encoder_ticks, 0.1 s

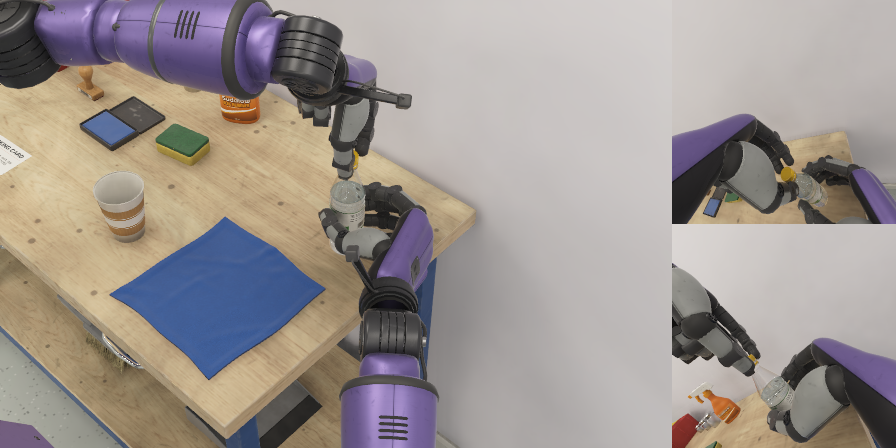R joints 39 40 -37 106 58 -28 76, 862 -133 998, 17 95 -24, 98 -17 1, 52, tips 27 43 217, 36 121 219, 8 121 219, -22 119 213, -48 122 191. L joints 109 -11 -89 57 66 -101 94, 864 -133 1121, 0 1 -100, -86 -51 -1, 32, tips 26 -52 217, 42 -111 219, 10 -108 219, -17 -72 100, -39 -72 91. Torso joints 405. Camera -6 -927 2129, 51 49 -71, 68 -73 -1
2487,2507,1633,3251,2705,1731,2915,52,27,43,217,36,121,219,8,121,219,-22,119,213,-48,122,191,3292,1926,1033,2702,2795,901,3114,32,26,-52,217,42,-111,219,10,-108,219,-17,-72,100,-39,-72,91,405

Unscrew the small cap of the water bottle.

2486,2507,1633,3250,2704,1733,2914,37,25,81,207,36,103,215,8,105,214,-21,114,212,-48,121,191,3282,2009,1050,2819,2792,1010,2971,47,26,-45,217,42,-118,219,11,-118,219,-17,-71,110,-38,-69,100,406
